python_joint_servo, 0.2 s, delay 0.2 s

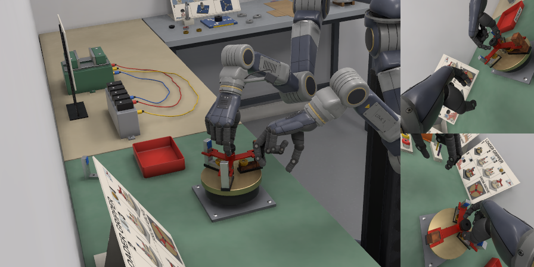R joints -51 53 22 71 -9 -85 -16, 516 171 1006, 0 0 -100, 70 71 0, 16, tips 7 26 125, 23 70 125, 7 44 71, -10 41 63, -22 40 56. L joints 75 37 -43 112 56 -86 -38, 469 360 1043, 33 13 -94, -83 51 -22, 46, tips 15 -16 124, 24 -77 125, 6 -77 125, -10 -40 66, -22 -39 60. Torso joints 622. Base. Camera 921 1373 1673, -24 -87 -44, -95 30 -8
right.servo_j([-0.886, 0.925, 0.381, 1.240, -0.155, -1.479, -0.280])
right.gripper.move(0.016)
right.move_thumb(0.007, 0.026, 0.125)
right.move_index(0.023, 0.070, 0.125)
right.move_middle(0.007, 0.044, 0.071)
right.move_ring(-0.010, 0.041, 0.063)
right.move_little(-0.022, 0.040, 0.056)
left.servo_j([1.302, 0.647, -0.757, 1.957, 0.973, -1.499, -0.669])
left.gripper.move(0.046)
left.move_thumb(0.015, -0.016, 0.124)
left.move_index(0.024, -0.077, 0.125)
left.move_middle(0.006, -0.077, 0.125)
left.move_ring(-0.010, -0.040, 0.066)
left.move_little(-0.022, -0.039, 0.060)
torso.move(0.622)
base.move(0.000, 0.000, 0.000)

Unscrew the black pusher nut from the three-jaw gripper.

right.gripper.move(0.013)
right.move_thumb(0.015, 0.028, 0.124)
right.move_index(0.015, 0.068, 0.125)
right.move_middle(0.006, 0.043, 0.075)
right.move_ring(-0.010, 0.040, 0.065)
right.move_little(-0.021, 0.039, 0.060)
left.move_middle(0.006, -0.076, 0.125)
left.move_ring(-0.010, -0.041, 0.066)
left.move_little(-0.021, -0.039, 0.059)
